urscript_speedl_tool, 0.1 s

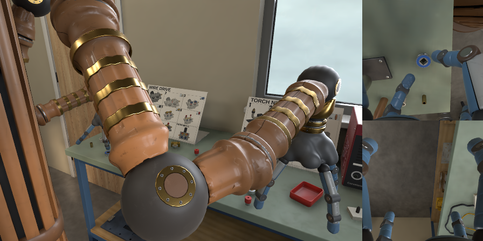R 290 399 519, 0 100 0, 96 0 27, 195, tips 0 -110 179, 109 0 179, 0 109 179, -109 0 179. L -368 540 1120, 0 100 -1, 13 -1 -99, 53, tips 0 36 179, 146 0 158, 0 -36 179, -146 0 158. Base. Camera 606, 0 35 94, 100 1 0

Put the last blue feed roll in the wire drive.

speedl(in_tool([0.000, 0.000, 0.000, 0.00, 0.00, 0.00]), a=5) # right
rq_move(0) # right
set_thumb([0.000, 0.000, 0.000]) # right
set_index([0.000, 0.000, 0.000]) # right
set_middle([0.000, 0.000, 0.000]) # right
set_ring([0.000, 0.000, 0.000]) # right
speedl(in_tool([-0.017, 0.003, 0.079, 0.00, 0.00, 0.00]), a=5) # left
rq_move(187) # left
set_thumb([0.000, 0.000, 0.000]) # left
set_index([0.000, 0.000, 0.000]) # left
set_middle([0.000, 0.000, 0.000]) # left
set_ring([0.000, 0.000, 0.000]) # left
set_base([0.000, 0.000, 0.00])
